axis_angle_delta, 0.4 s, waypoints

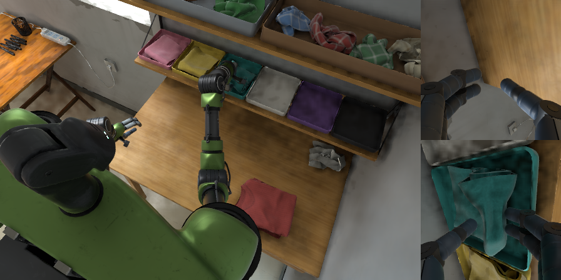R 758 45 1159, 56 0 -83, -83 1 -56, 35, tips 0 -27 146, 12 26 147, -12 25 147. L 449 370 972, 80 -17 -57, -50 34 -80, 24, tips 0 21 145, 12 -20 146, -12 -20 147. Base. Camera 3 -237 2017, 45 22 -86, 46 -89 1

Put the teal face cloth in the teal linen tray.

right position: -4.0 0.0 4.1; rotation: 0.66 0.13 -0.74 0.6; gripper: 3.5; thumb: 0.0 0.0 0.0; index: 0.0 0.1 0.0; middle: 0.0 0.0 0.0
left position: 0.0 0.0 0.0; gripper: 2.5; thumb: 0.0 0.0 0.0; index: 0.0 0.0 0.0; middle: 0.0 0.0 0.0
base: 0.0 0.0 0.0
